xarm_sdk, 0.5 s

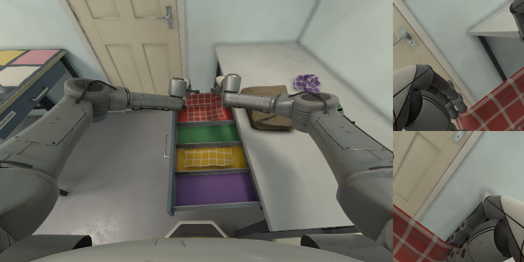R 876 -125 812, 27 4 -96, 95 14 28, 0, tips 17 43 136, 26 57 136, 7 57 136, -11 51 132. L 847 49 816, 28 -7 -96, -96 3 -28, 24, tips 15 -30 135, 25 -70 135, 6 -71 135, -11 -71 132. Base. Head 0 52. Camera 133 0 1373, 62 0 -79, 0 -100 0
right.set_servo_cartesian([876.5, -125.5, 811.8, 164.0, 0.2, 98.3])
right.set_gripper_position(0)
right.move_thumb(17.2, 42.9, 135.5)
right.move_index(26.4, 56.5, 136.4)
right.move_middle(7.2, 57.3, 136.4)
right.move_ring(-11.5, 51.2, 131.5)
left.set_servo_cartesian([847.2, 49.2, 815.8, -163.9, -3.4, -92.7])
left.set_gripper_position(196)
left.move_thumb(15.2, -30.4, 134.5)
left.move_index(25.1, -70.4, 135.0)
left.move_middle(6.3, -70.5, 135.3)
left.move_ring(-11.5, -71.3, 131.8)
base.move(0.0, 0.0, 0.0)
head.move(-0.1, 51.6)

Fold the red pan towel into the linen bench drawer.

right.set_servo_cartesian([873.2, -124.7, 794.2, 161.8, 1.6, 98.3])
right.set_gripper_position(4)
right.move_thumb(19.7, 64.6, 127.6)
right.move_index(22.6, 43.5, 132.1)
right.move_middle(6.4, 50.1, 133.1)
left.set_servo_cartesian([844.4, 49.1, 796.2, -161.8, -3.2, -92.8])
left.move_thumb(14.8, -30.0, 134.2)
left.move_index(24.8, -70.5, 135.4)
left.move_middle(6.6, -71.0, 135.2)
left.move_ring(-11.5, -71.4, 131.8)
